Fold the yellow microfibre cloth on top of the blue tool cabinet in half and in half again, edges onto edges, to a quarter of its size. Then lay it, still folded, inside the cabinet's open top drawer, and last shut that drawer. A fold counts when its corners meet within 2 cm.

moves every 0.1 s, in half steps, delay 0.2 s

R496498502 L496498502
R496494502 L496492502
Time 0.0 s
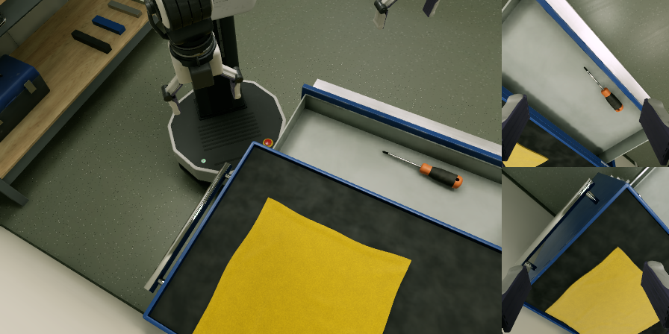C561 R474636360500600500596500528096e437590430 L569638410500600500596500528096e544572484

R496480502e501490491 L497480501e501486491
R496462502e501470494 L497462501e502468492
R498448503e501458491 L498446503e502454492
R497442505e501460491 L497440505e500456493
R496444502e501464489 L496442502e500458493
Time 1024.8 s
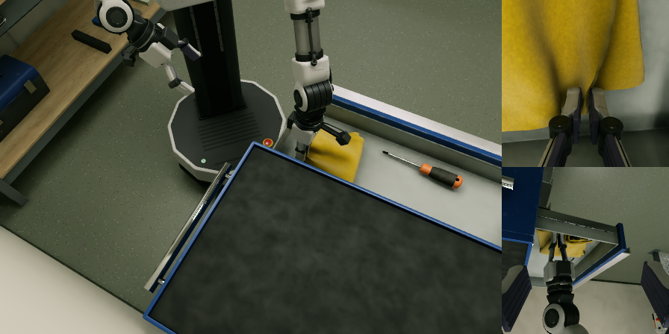C561 R458670407559581496506500600096e424556446 L522720381495599491448490415007e515602433

hold
hold
L501486503
L502474501
L503466499
L502468501502498501500
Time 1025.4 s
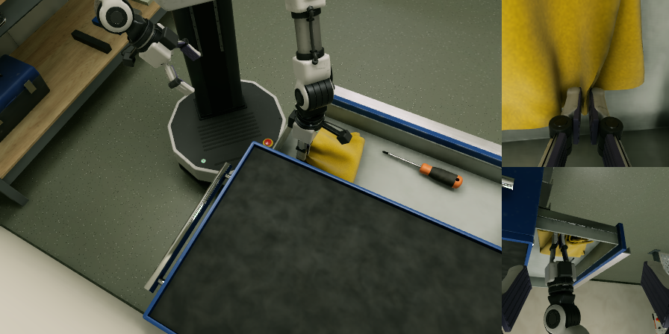C561 R458670407559581496507500600096e424556446 L523719382495599491448490415006e515601434

L502478501
hold
hold
hold
hold
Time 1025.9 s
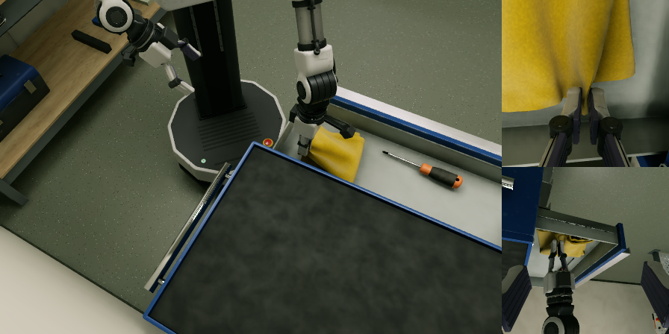C561 R458670407559581496507500600096e424556446 L523713381495599491449490415006e515598435

hold
L503492499501500505500
L505486496503500511500
L509480489504498516500
L510476487505496519500
L511474485507494520500
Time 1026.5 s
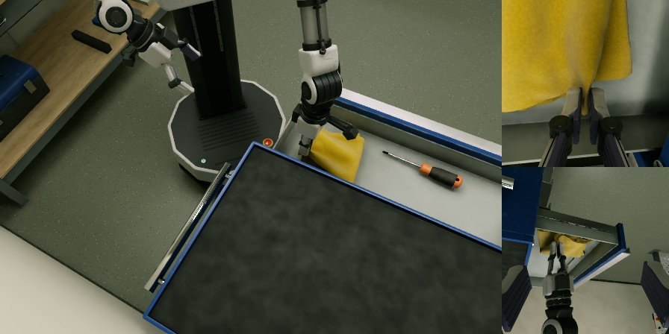C561 R458670407559581496507500600096e424556446 L524711381490599493449489415006e518598435

L512476484506494522500
L514482480506494522500
L515486478505492519500
L516490477503490518500
L516492477502490517500
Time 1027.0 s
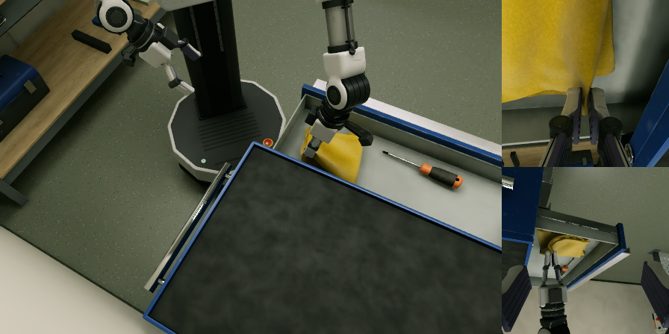C561 R458670407559581496507500600096e424556446 L527706376473596498456485412006e528600435

L513496485501492514500
L508496491501494510500
L503496495
hold
hold
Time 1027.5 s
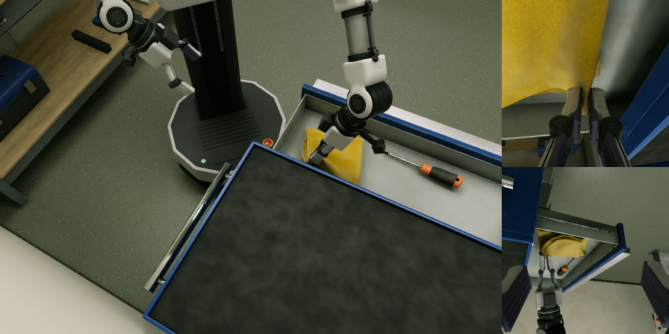C561 R459670407559581496507500600096e424556447 L530705371462592497464482409006e535606434

hold
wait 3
L495504504499498497500
L493508505497498494500
L487514506496496491500
L484516504495496488500
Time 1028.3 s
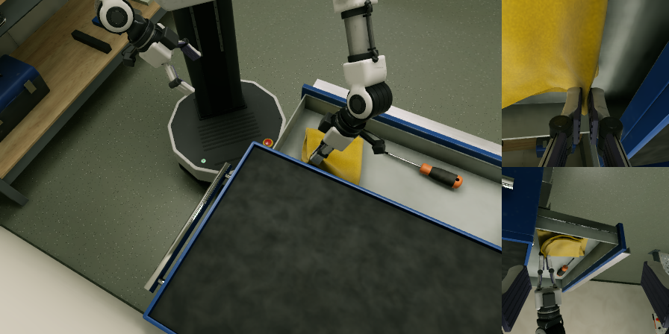C561 R459670407559581496507500600096e424556447 L530706371463593497464482408006e535607434

L483520506495496488500
L485520505495496488500
L485522505494494487500
L485522505494494487500
L487522506494496487500
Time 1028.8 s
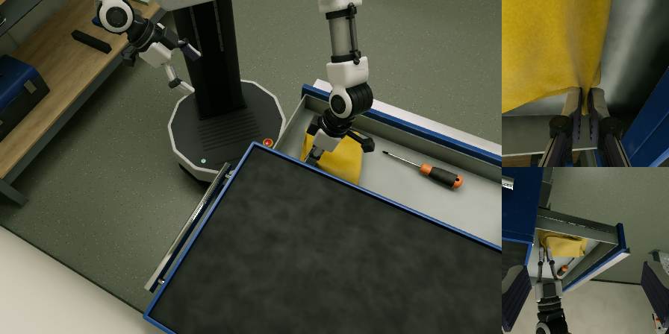C561 R458670407559581496507500600096e424556447 L527711372472596492466482408006e530605433

L488520505494496487500
L491516504494496487500
L494510503
L496504502498498496500
hold
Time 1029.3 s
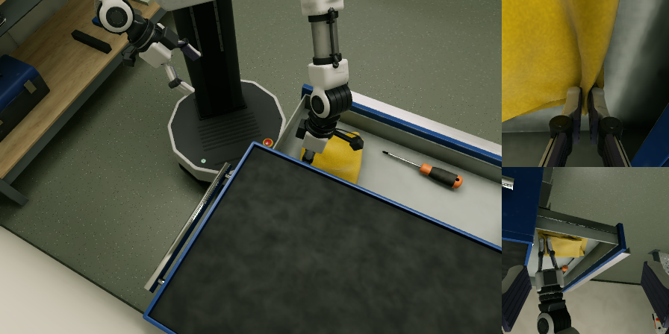C561 R458670407559581496507500600096e424556447 L524716372483598486467481407006e523605433

hold
hold
L500502504
L500506507500500500510
L502506508
L503502511500500500518
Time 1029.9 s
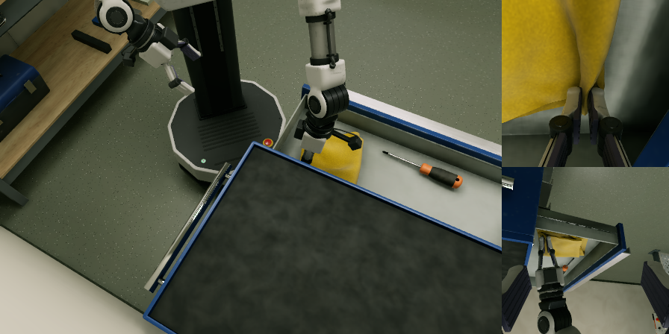C561 R458670407559581496507500600096e424556447 L524717372484598485467481407006e522605432

L505498512
L503498511
L502498508
hold
hold
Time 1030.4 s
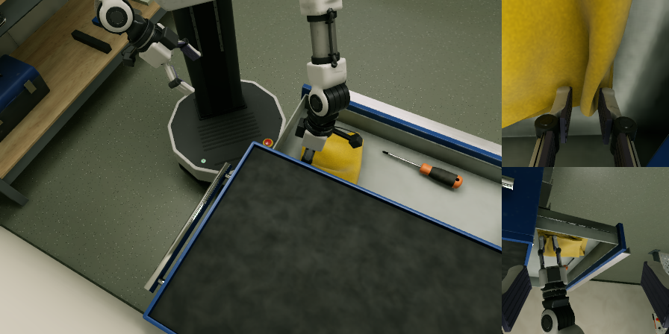C561 R458670407559581496507500600096e424556446 L524718374484598485467481407025e523604433

hold
L498490503
L500482504
L500472504
L501468505
L503466511
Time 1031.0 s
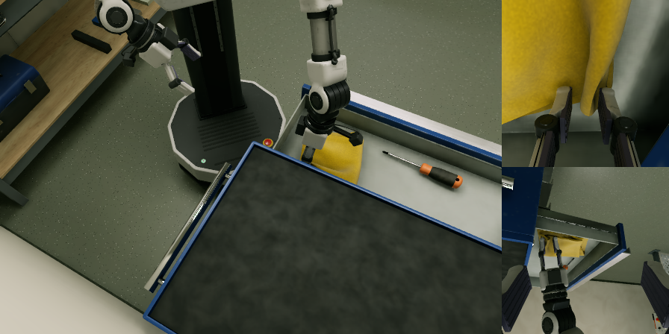C561 R458670407559581496506500600096e424556447 L524716375484598486467481407025e522603433

L504470521501500498503
L506478533506496494500
L506484545511492488506
L507490552514490487500
L506492554514490487500
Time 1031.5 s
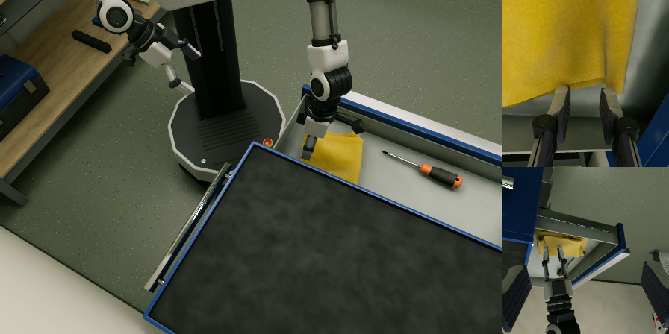C561 R459670407559581496506500600096e424556446 L526709379487598487469484406030e521596436

L507496552514492487500
L507496552514492487503
L506498542510494490500
L504496530507496492500
L502498517
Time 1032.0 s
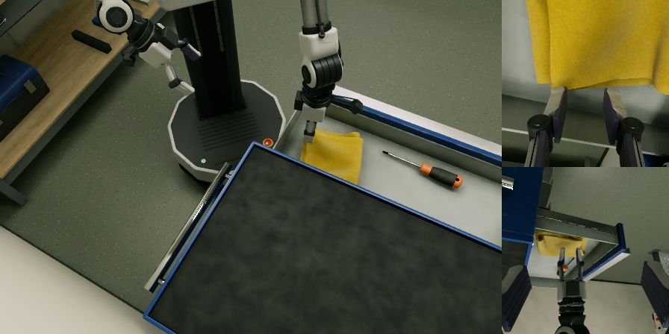C561 R458670407559581496506500600096e424556446 L527708392498600498475497403034e516591439

hold
hold
hold
L499504506503500502500
L497510510505498503500
L497518514509498505500
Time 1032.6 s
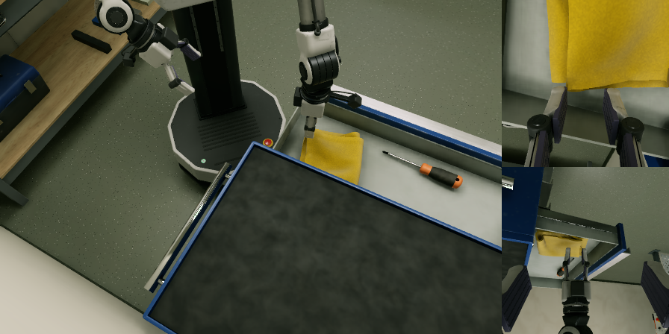C561 R458670407559581496507500600096e424556446 L528708394500600500476500403034e514589440

L496522516510500506500
L497526514
L497526510503500502500
L496520507
L496512502
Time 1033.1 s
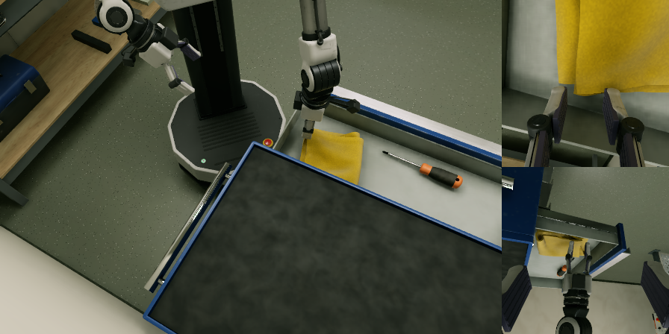C561 R459670407559581496507500600096e424556446 L527713397496600507476506403034e517593437

L498506503
hold
hold
hold
hold
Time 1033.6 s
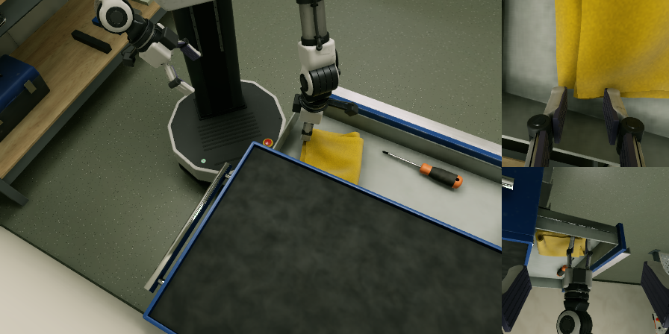C561 R458670407559581496507500600096e424556446 L527716397496600507477506403034e517596436

L499502502
L499508502
L499512502
L499512502
L501510503
L501510503
L501508503
